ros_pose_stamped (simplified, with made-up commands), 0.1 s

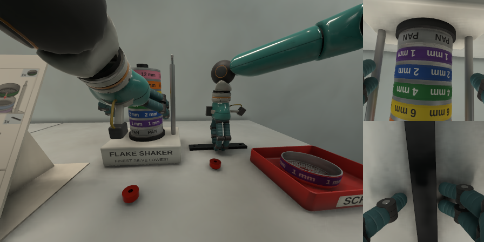R 539 -257 16, 1 0 -100, -98 22 0, 36, tips 0 -28 146, 12 26 146, -12 25 146. L 511 -8 146, 84 -19 -50, 20 98 -2, 111, tips 0 65 146, 12 -63 147, -12 -63 147. Base. Head -16 14. Camera 190 -25 201, 93 -27 -25, -28 -96 0
right_pose: {position: {x: 0.5395, y: -0.2568, z: 0.0164}, orientation: {x: -0.626, y: 0.780, z: 0.000, w: 0.003}}
right_gripper: {position: 0.0361}
right_thumb: {thumb_x: 0.0000, thumb_y: -0.0280, thumb_z: 0.1456}
right_index: {index_x: 0.0115, index_y: 0.0255, index_z: 0.1462}
right_middle: {middle_x: -0.0115, middle_y: 0.0248, middle_z: 0.1463}
left_pose: {position: {x: 0.5107, y: -0.0082, z: 0.1461}, orientation: {x: 0.084, y: 0.863, z: -0.060, w: 0.494}}
left_gripper: {position: 0.1111}
left_thumb: {thumb_x: 0.0000, thumb_y: 0.0650, thumb_z: 0.1457}
left_index: {index_x: 0.0115, index_y: -0.0634, index_z: 0.1469}
left_middle: {middle_x: -0.0115, middle_y: -0.0630, middle_z: 0.1472}
base: {forward: 0.0000, left: 0.0000, turn_left: 0.000}
head: {pan: -0.279, tilt: 0.251}

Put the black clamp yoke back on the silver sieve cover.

right_pose: {position: {x: 0.5386, y: -0.2573, z: 0.0126}, orientation: {x: -0.626, y: 0.780, z: 0.001, w: 0.001}}
right_gripper: {position: 0.0431}
right_thumb: {thumb_x: 0.0000, thumb_y: -0.0313, thumb_z: 0.1463}
right_index: {index_x: 0.0115, index_y: 0.0295, index_z: 0.1482}
right_middle: {middle_x: -0.0115, middle_y: 0.0290, middle_z: 0.1483}
left_pose: {position: {x: 0.5109, y: -0.0082, z: 0.1461}, orientation: {x: 0.084, y: 0.863, z: -0.059, w: 0.494}}
left_gripper: {position: 0.1117}
left_thumb: {thumb_x: 0.0000, thumb_y: 0.0658, thumb_z: 0.1458}
left_index: {index_x: 0.0115, index_y: -0.0630, index_z: 0.1468}
left_middle: {middle_x: -0.0115, middle_y: -0.0634, middle_z: 0.1471}
head: {pan: -0.277, tilt: 0.251}
